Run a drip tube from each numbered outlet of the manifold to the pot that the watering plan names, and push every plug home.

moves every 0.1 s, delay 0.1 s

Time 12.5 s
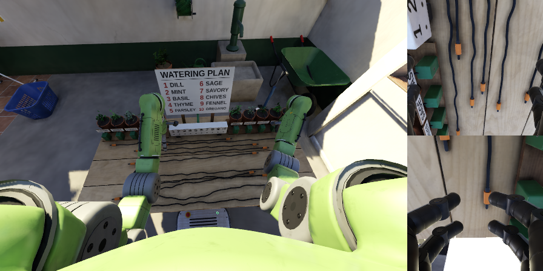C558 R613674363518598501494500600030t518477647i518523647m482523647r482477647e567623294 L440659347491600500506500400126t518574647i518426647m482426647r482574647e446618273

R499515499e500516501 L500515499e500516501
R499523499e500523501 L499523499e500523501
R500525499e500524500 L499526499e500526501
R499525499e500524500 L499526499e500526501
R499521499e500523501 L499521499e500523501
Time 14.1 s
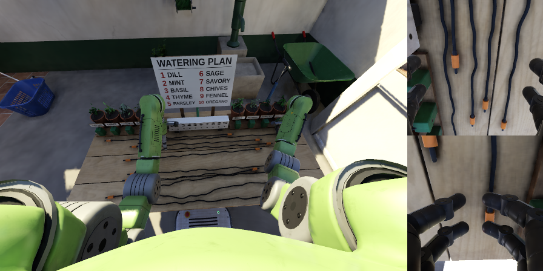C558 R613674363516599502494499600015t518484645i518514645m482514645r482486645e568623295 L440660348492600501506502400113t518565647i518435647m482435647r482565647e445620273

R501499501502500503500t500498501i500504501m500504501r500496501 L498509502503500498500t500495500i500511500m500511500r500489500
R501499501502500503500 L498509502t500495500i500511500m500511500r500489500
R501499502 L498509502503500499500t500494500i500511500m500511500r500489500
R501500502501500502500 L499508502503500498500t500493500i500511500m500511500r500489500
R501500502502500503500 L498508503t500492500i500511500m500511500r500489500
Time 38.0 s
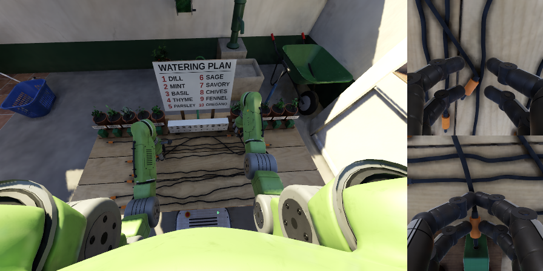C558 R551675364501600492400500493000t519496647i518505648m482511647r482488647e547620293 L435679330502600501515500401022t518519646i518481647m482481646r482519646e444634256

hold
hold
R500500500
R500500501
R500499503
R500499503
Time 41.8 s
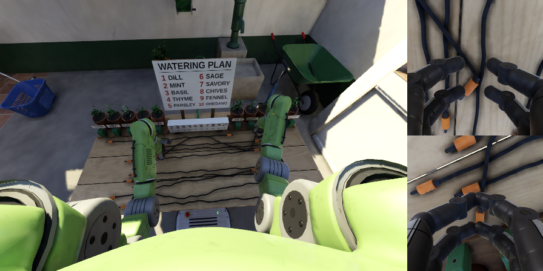C558 R579673361500600500405500530000t519497646i518505647m482505645r482495644e557623288 L435678330502600501515500401022t518519646i518481647m482481646r482519646e444634256

Rt500508497i500483491m500488495r500512495
Rt500483506i500513504m500516506r500484507
Rt500449506i500542506m500549507r500461508
Rt500439501i500565500m500559504r500442503
Rt500450496i500555497m500553497r500453499
Rt500474494i500536493m500532494r500464494
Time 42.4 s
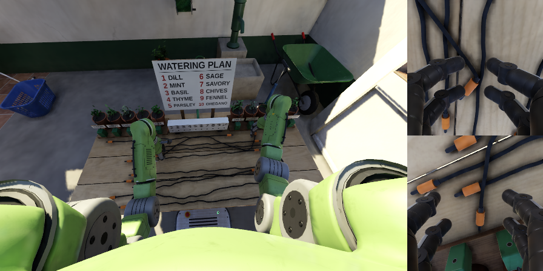C558 R579673361500600500405500530105t519438650i518559651m482559651r482445652e557623288 L435678330502600501515500401022t518519646i518481647m482481646r482519646e444634256

Rt500488496r500481495
Ri500506498
Rt500497499i500502499m500502499
hold
R500500499t500505501i500498500m500497500r500502500
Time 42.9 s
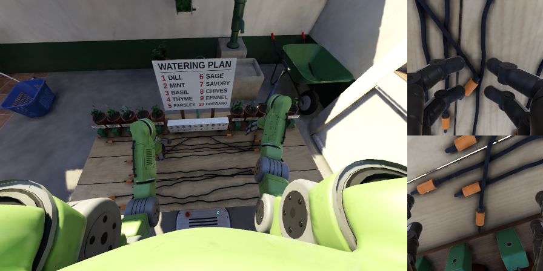C558 R579673361500600500405500530126t519426646i518574647m482574647r482427647e557623288 L435678330502600501515500401022t518519646i518481647m482481646r482519646e444634256

R500501500t500513500i500492500m500492500r500508500
R500502501i500488500m500489500r500512500
R499503503t500509499i500489499m500490499r500511499
R499504504t500506499i500490499m500490499r500510499
R499504504t500505500i500489500m500490499r500511500
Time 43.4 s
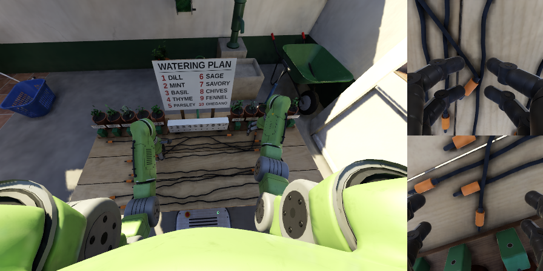C558 R579674362500600500405500530103t519441646i518559647m482560647r482441647e557623290 L435678330502600501515500401022t518519646i518481647m482481646r482519646e444634256

R499504503t500505500i500488500m500489500r500512500
R500504504t500506500i500487500m500488500r500513500
R500504504t500507500i500488495m500488496r500512495
R499504504t500508500i500488490m500488492r500512490
R499504504501500499500t500508500i500487485m500487486r500513485
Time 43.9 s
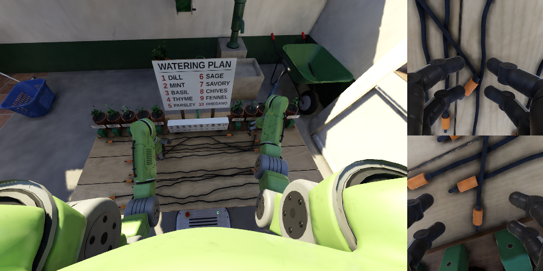C558 R579677364500600500405500530077t519449646i518542644m482544645r482458644e557623291 L435678330502600501515500401022t518519646i518481647m482481646r482519646e444634256

R500504504t500508496i500489488m500488487r500511488
R500504502t500509492i500489493m500489491r500510493
R500502502t500509489i500490498m500490497r500510498
R499501501t500512488i500495500m500494500r500505500
Rt500511491i500495500m500495500r500505500
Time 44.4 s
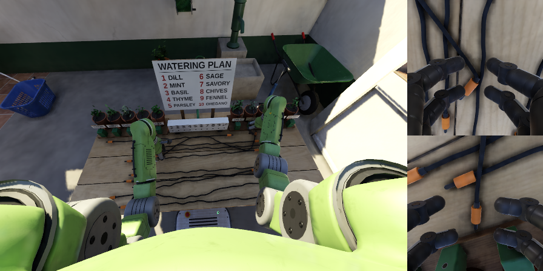C558 R579679367501600501405500530042t519466635i518524631m482525631r482476631e557624293 L435678330502600501515500401022t518519646i518481647m482481646r482519646e444634256

Rt500509495i500496500m500495500r500504500
Rt500506499
Rt500505500
R500500499500499500500t500507500i500498500m500498500r500502500
R500501499499499500500t500504499i500496498m500496498r500504498
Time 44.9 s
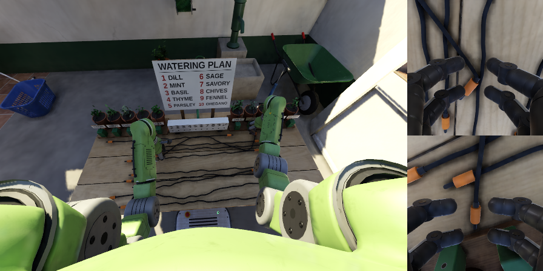C558 R579679367501600501405500530028t519476631i518520631m482520631r482480631e557624293 L435678330502600501515500401022t518519646i518481647m482481646r482519646e444634256

R500503499498499501500t500501500i500499500m500499500r500501500
R499504499498499501500t500500499i500497499m500497499r500503499
R499505499498499501500t500505498i500491497m500491497r500509497
R499505499498499500500t500501500i500499500m500499500r500501500
R500505498498499500500t500501501i500503501m500503501r500497501
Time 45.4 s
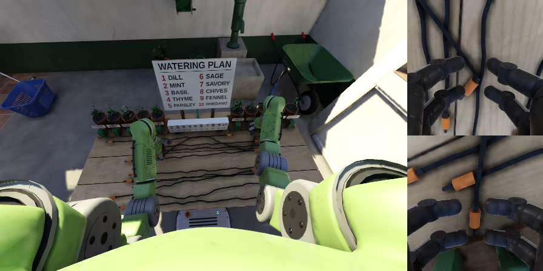C558 R579681367499600497404500528015t519482629i518513628m482513628r482487628e558623295 L435678330502600501515500401022t518519646i518481647m482481646r482519646e444634256

R499505498498499501500
R499505498498499501500
R500505499
R500505498499498500500
R500505498498498501500
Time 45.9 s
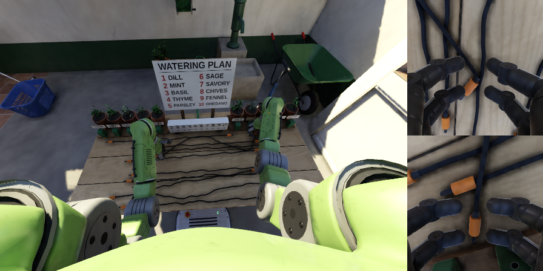C558 R579684366499600494403500526021t519481630i518519630m482519630r482481630e558623296 L435678330502600501515500401022t518519646i518481647m482481646r482519646e444634256

R499505498
R500505499
R500506498
R500505498
R499505498
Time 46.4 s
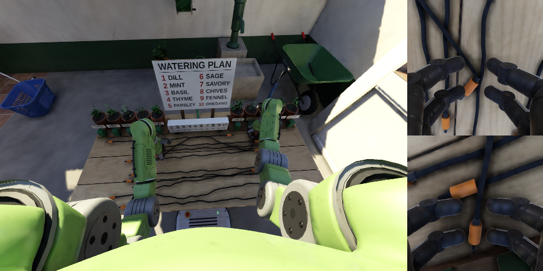C558 R579687366498600492403500525021t519481630i518519630m482519630r482481630e558623297 L435678330502600501515500401022t518519646i518481647m482481646r482519646e444634256

R499506498
R499498498
hold
hold
R500500499
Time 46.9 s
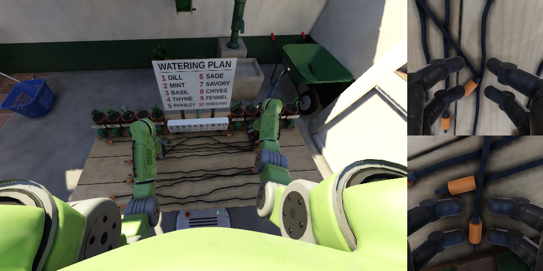C558 R579687365498600492403500525021t519481630i518519630m482519630r482481630e558623296 L435678330502600500515500401022t518519646i518481647m482481646r482519646e444634256

hold
hold
R499500498
R499501498
R499502498499500500500
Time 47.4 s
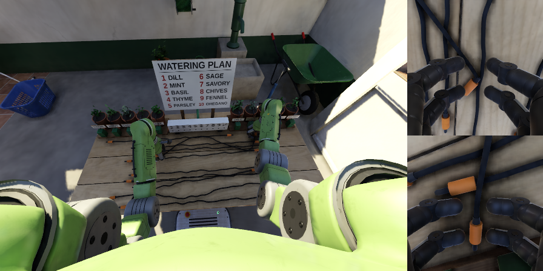C558 R578688365498600492403500525021t519481630i518519630m482519630r482481630e558623296 L435678330502600501515500401022t518519646i518481647m482481646r482519646e444634256

R499502498
R499502498
R499502498
hold
R499500499
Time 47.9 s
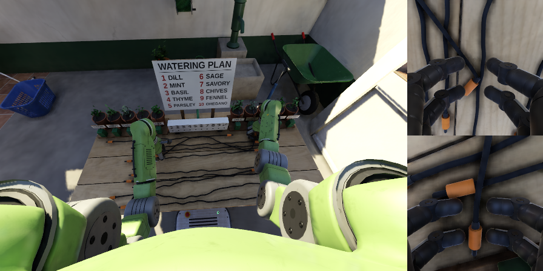C558 R578689365498600491403500525021t519481630i518519630m482519630r482481630e558623297 L435678330502600501515500401022t518519646i518481647m482481646r482519646e444634256

hold
hold
hold
hold
hold
Rt500506500i500496500m500495500r500504500
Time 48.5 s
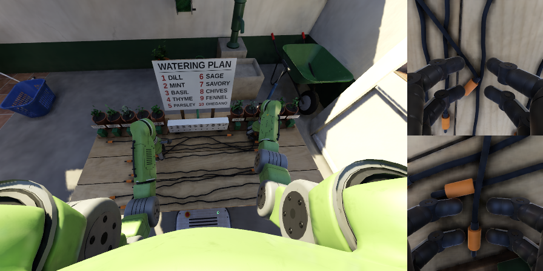C558 R578689365498600491403500525021t519481630i518519630m482519630r482481630e558623297 L435678330502600501515500401022t518519646i518481647m482481646r482519646e444634256

hold
Ri500495500r500505500
Rt500503500i500495500m500495500r500505500
Rt500502500i500496500m500495500r500505500
Rt500503500i500495500m500500501r500499500
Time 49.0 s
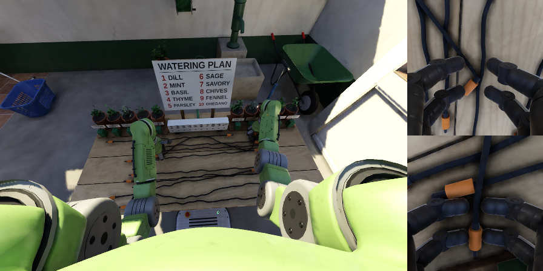C558 R578689365498600491403500525008t519488631i518512630m482513631r482486631e558623297 L435678330502600501515500401022t518519646i518481647m482481646r482519646e444634256

Rt500503500i500495500m500501500r500499500
Rt500504500i500495500
Rt500504500i500495500
R500500499t500504500i500494500
Rt500502499i500499499
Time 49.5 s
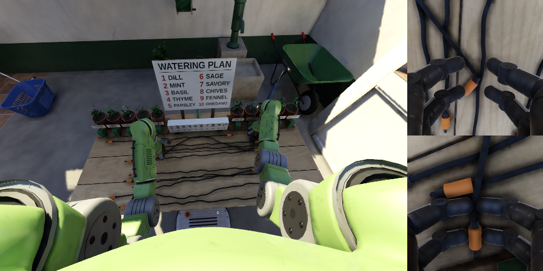C558 R578689365498600491403500525002t519491632i518509632m482514631r482485631e558623297 L435678330502600501515500401022t518519646i518481647m482481646r482519646e444634256

Rt500506495i500489493m500490495r500510495
R500501499t500512490i500481485m500481488r500519488
Rt500517487i500474480m500475483r500524483
Rt500516488m500477484
Ri500476483r500522486
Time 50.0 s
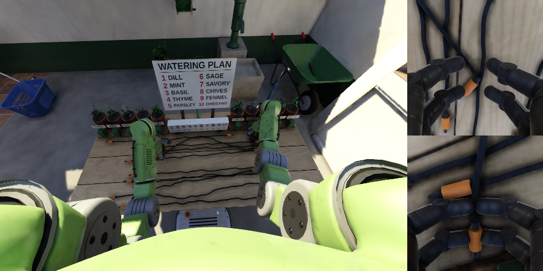C558 R578690365498600491403500525000t519492630i518508630m482511629r482488629e558623297 L435678330502600501515500401022t518519646i518481647m482481646r482519646e444634256

Rm500478485
R499500499
R499501499
hold
hold
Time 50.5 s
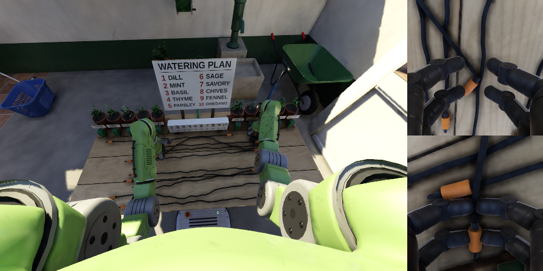C558 R578690365498600491403500525000t519492630i518508630m482511629r482488629e558623297 L435678330502600501515500401022t518519646i518481647m482481646r482519646e444634256

hold
R500501498
hold
hold
hold
R500500499
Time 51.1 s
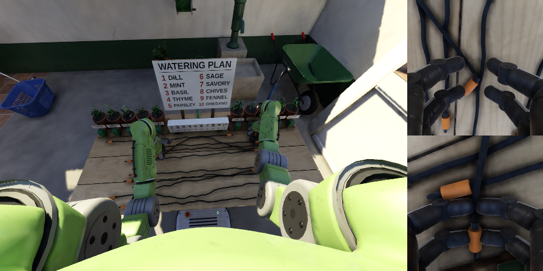C558 R578690365498600492403500525000t519492630i518508630m482511629r482488629e558623297 L435678330502600501515500401022t518519646i518481647m482481646r482519646e444634256

hold
R500501499
hold
hold
hold
R500500499
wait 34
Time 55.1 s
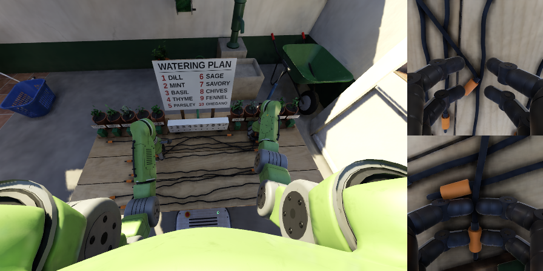C558 R578690365498600491403500525000t519492630i518508630m482511629r482488629e558623297 L435678330502600501515500401022t518519646i518481647m482481646r482519646e444634256

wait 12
R500495497
R500490495
R500485494501499500500
R499483492501498500500
R493483491501496500500
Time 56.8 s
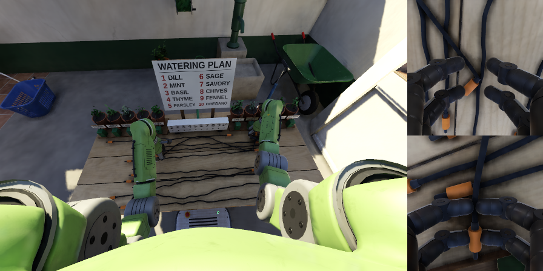C558 R578685363498600492403500523000t519492630i518508630m482511629r482488629e557624294 L435678330502600500515500401022t518519646i518481647m482481646r482519646e444634256

R487485491502494499500
R481489491502493499500
R478492492501494500500
R477494494501494500500
R478496496502494500500
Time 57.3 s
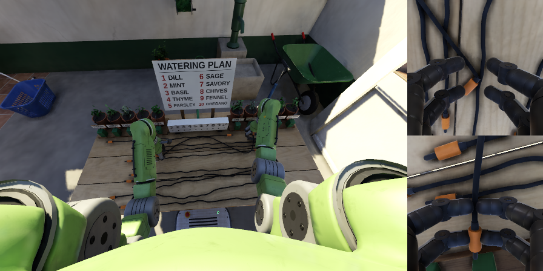C558 R569679360500600496401500513000t519492630i518508630m482511629r482488629e553625288 L435678330502600500515500401022t518519646i518481647m482481646r482519646e444634256

R477498497502493500500
R477499498501493500500
R476499501501492500500
R477500502501492501500
R479501504501493501500
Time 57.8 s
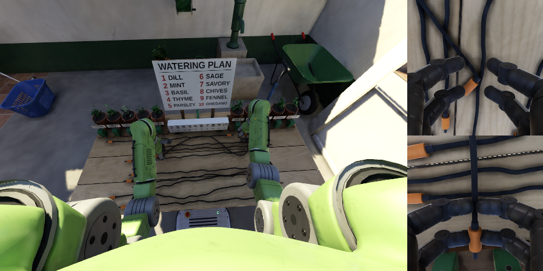C558 R559679359500600498400500501000t519492630i518508630m482511629r482488629e549627285 L435678330502600501515500401022t518519646i518481647m482481646r482519646e444634256

R483502505501494500500
R487502504501495500500
R490502502
R494501501
R498500500500499500500
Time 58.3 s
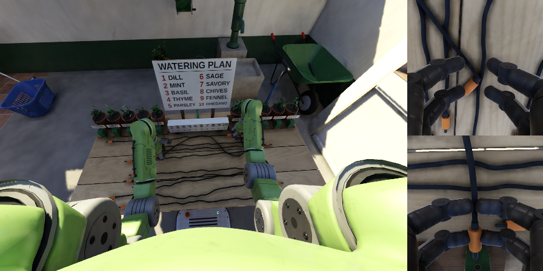C558 R551680362500600499400500493000t519492630i518508630m482511629r482488629e547627286 L435678330502600501515500401022t518519646i518481647m482481646r482519646e444634256

hold
hold
hold
hold
hold
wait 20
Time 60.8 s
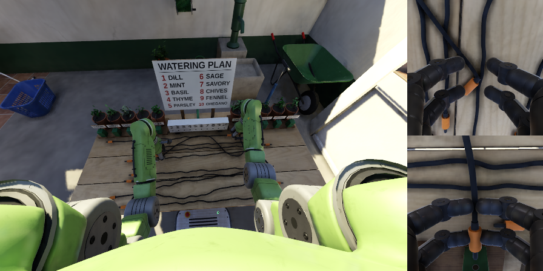C558 R551680362500600499400500492000t519492630i518508630m482511629r482488629e547627286 L435678330502600501515500401022t518519646i518481647m482481646r482519646e444634256

hold
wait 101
R500498501499500500500
R500497502498500500500
R499497503497500500500
R499497503496501500500
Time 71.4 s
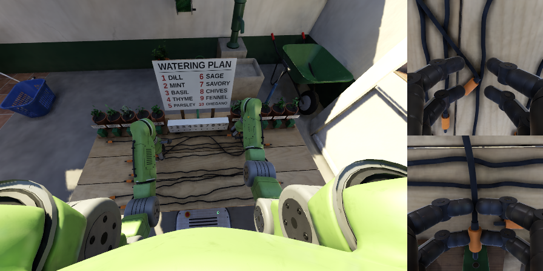C558 R551680362500600497400500492000t519492630i518508630m482511629r482488629e547626288 L435678330502600501515500401022t518519646i518481647m482481646r482519646e444634256

R500497504497501499500
R500497503497500499500
R499498501
hold
hold
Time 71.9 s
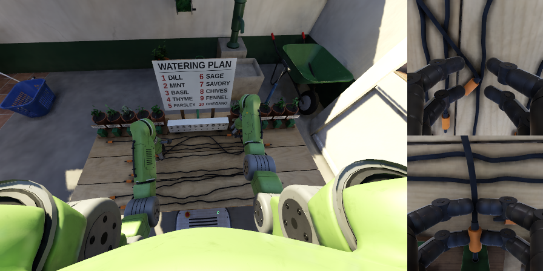C558 R551679364501600492400500492000t519492630i518508630m482511629r482488629e546623292 L435678330502600501515500401022t518519646i518481647m482481646r482519646e444634256

hold
hold
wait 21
R500500500
R500500501
R500500502
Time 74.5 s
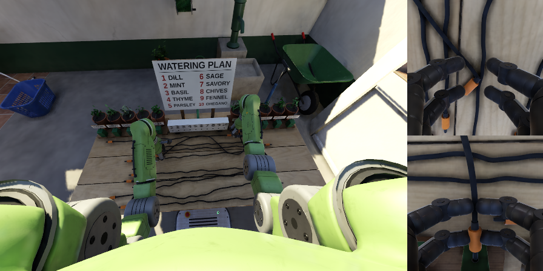C558 R551679364501600492400500492000t519492630i518508630m482511629r482488629e546623293 L435678330502600501515500401022t518519646i518481647m482481646r482519646e444634256

R500500502
R500499503
R500499503
R500499503
R499500503500500501500
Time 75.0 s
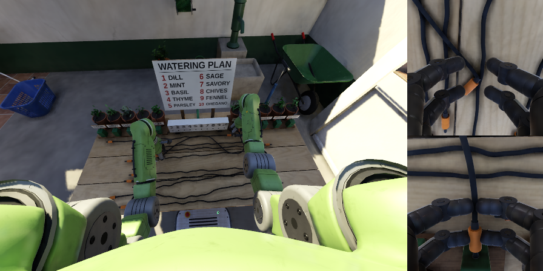C558 R551679366501600492400500492000t519492630i518508630m482511629r482488629e547623294 L435678330502600501515500401022t518519646i518481647m482481646r482519646e444634256

R499500504
R500500505
R500500504
R500499499i500476482m500478486
hold
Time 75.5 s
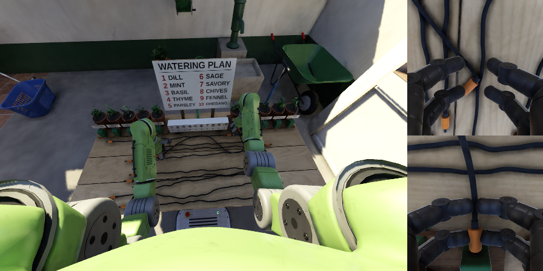C558 R551680368500600492400499492000t519492630i518508630m482511629r482488629e547622296 L435678331502600501515500401022t518519646i518481647m482481646r482519646e444634257

hold
hold
hold
hold
hold
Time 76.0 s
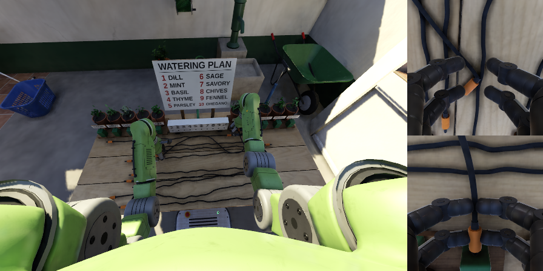C558 R551679367500600492400499492000t519492630i518508630m482511629r482488629e547622295 L435678330502600501515500401022t518519646i518481647m482481646r482519646e444634256

hold
R500500500
R500500501
R500500502
R500500503
R500500504
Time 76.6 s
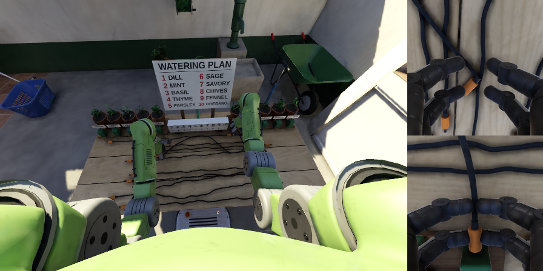C558 R551680368500600492400499492000t519492630i518508630m482511629r482488629e547622296 L435678331502600501515500401022t518519646i518481647m482481646r482519646e444634257

R500500505
R499500506
hold
R499500507
hold
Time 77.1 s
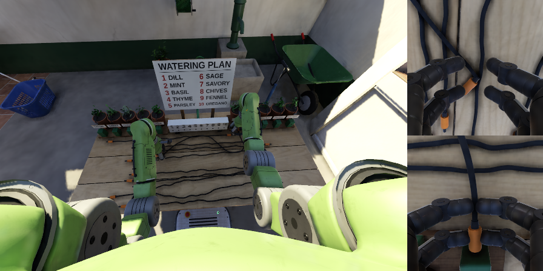C558 R550680369500600492400499493000t519492630i518508630m482511628r482488628e547622298 L435677331502600501515500401022t518519646i518481647m482481646r482519646e444634258

R500500501500500500500
hold
hold
hold
hold
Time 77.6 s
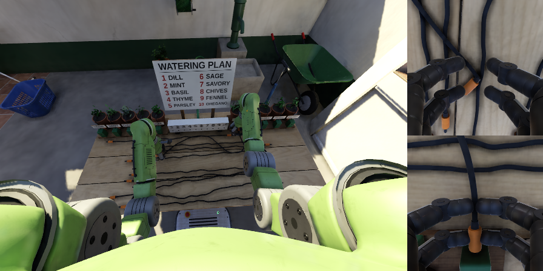C558 R551680368500600493400499493000t519492630i518508630m482511628r482488628e547622296 L435678331502600501515500401022t518519646i518481647m482481646r482519646e444634257

hold
hold
hold
R499499502
R499498502t500518486i500472478m500474482r500526482
Rt500519485i500471477m500473481r500527481
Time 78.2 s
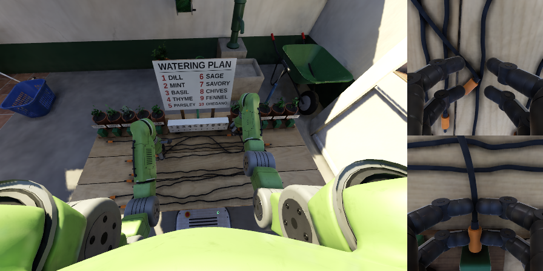C558 R550680368500600493400499493000t519492630i518508630m482511629r482488628e547622297 L435678331502600501515500401022t518519646i518481647m482481646r482519646e444634257

Ri500471476m500473480
R500498502
hold
hold
hold
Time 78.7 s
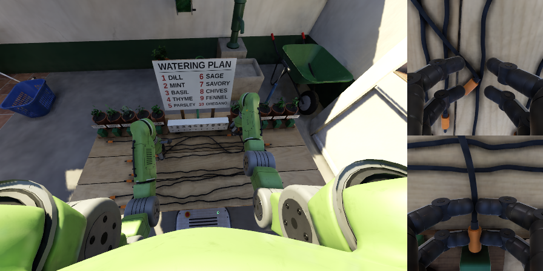C558 R550679368500600492400499493000t519492630i518508630m482511628r482488628e547622296 L435678331502600501515500401022t518519646i518481647m482481646r482519646e444634257

hold
hold
R500499503
R500498504
R500498504
R499498505
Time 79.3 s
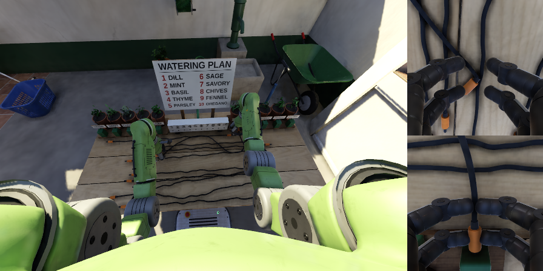C558 R550679368500600492400499493000t519492630i518508630m482511628r482488628e547622297 L435678331502600501515500401022t518519646i518481647m482481646r482519646e444634257

R499498506
hold
R500498504
R500498504
hold
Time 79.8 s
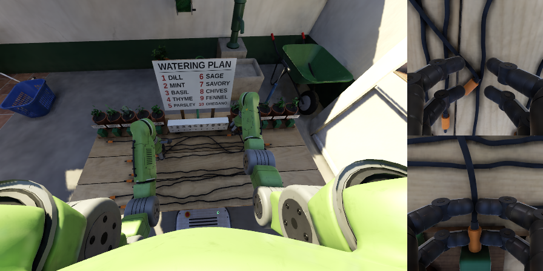C558 R550679369500600492400499493000t519492630i518508630m482511628r482488628e547622298 L435678331502600501515500401022t518519646i518481647m482481646r482519646e444634257

R499499505
R499499506
hold
hold
hold
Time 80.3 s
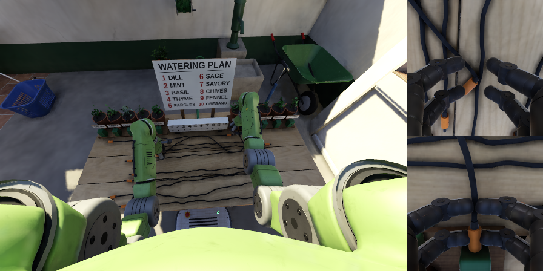C558 R550680370500600493400499493000t519492630i518508630m482511628r482488628e547622299 L435677331502600501515500401022t518519646i518481647m482481646r482519646e444634258

hold
hold
R500499504
R500499503
R500499502
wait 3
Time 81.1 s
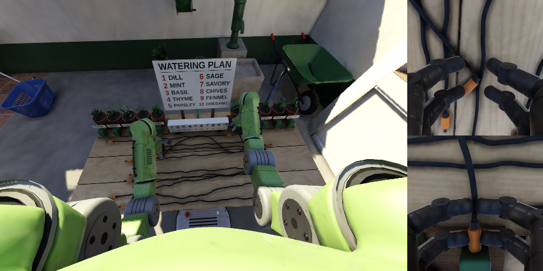C558 R550679369500600493400499493000t519492630i518508630m482511628r482488628e547622298 L435678331502600501515500401022t518519646i518481647m482481646r482519646e444634257

hold
R500500500
hold
hold
hold
Rt500518486i500473478m500475482r500526482
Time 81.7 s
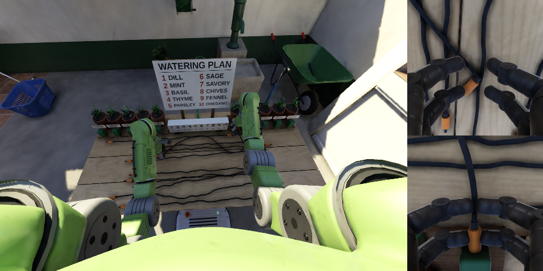C558 R551679369500600493400499493000t519492630i518508630m482511628r482488628e547622297 L435678331502600501515500401022t518519646i518481647m482481646r482519646e444634257

Rt500509493i500484489m500485491r500516491
Rt499495499i500502498m500501499r500501499
Rt499488501i500512501m500509502r500493502
Rt500488501i500514501m500510502r500491502
Rt500491501i500512501m500509502r500491502
